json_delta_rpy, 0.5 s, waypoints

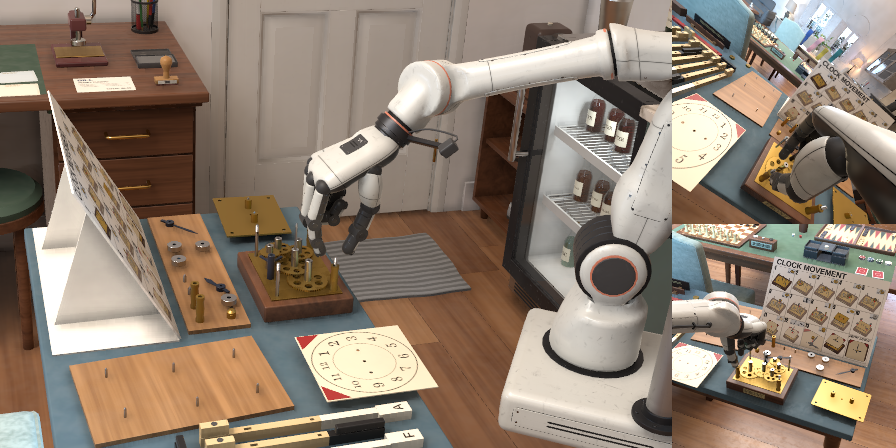R 486 160 119, 6 5 -100, 77 63 8, 13, tips 21 42 177, 22 91 178, 9 62 105, -14 57 94, -31 55 84. Base. Camera 71 1614 913, 25 -86 -45, -95 -31 7

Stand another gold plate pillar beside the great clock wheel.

{"arm": {"position": {"x": 74.8, "y": 58.8, "z": 30.9}, "rotation": {"roll": -0.3, "pitch": 0.9, "yaw": -5.5}, "thumb": {"thumb_x": 0.2, "thumb_y": -0.1, "thumb_z": 0.0}, "index": {"index_x": -0.4, "index_y": 0.8, "index_z": 0.0}, "middle": {"middle_x": -0.1, "middle_y": -0.2, "middle_z": -0.1}, "ring": {"ring_x": 0.0, "ring_y": 0.1, "ring_z": 0.2}, "little": {"little_x": 1.0, "little_y": 0.1, "little_z": -0.4}}, "base": {"forward": -0.1, "left": 0.1, "turn_left": 0.0}}
